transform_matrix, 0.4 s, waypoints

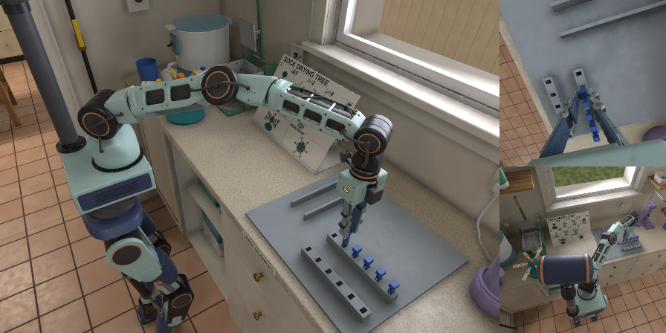R 469 -531 112, 0 0 -100, 100 1 0, 19. Base. Camera -48 -913 793, 39 67 -63, 86 -51 0
matrix: -0.006 1.000 0.000 0.469 1.000 0.006 -0.003 -0.531 -0.003 0.000 -1.000 0.112; gripper: 0.019
base: 0.000 0.000 0.000

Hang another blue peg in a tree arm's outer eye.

matrix: -0.005 1.000 -0.002 0.468 1.000 0.005 -0.001 -0.524 -0.001 -0.002 -1.000 0.175; gripper: 0.000
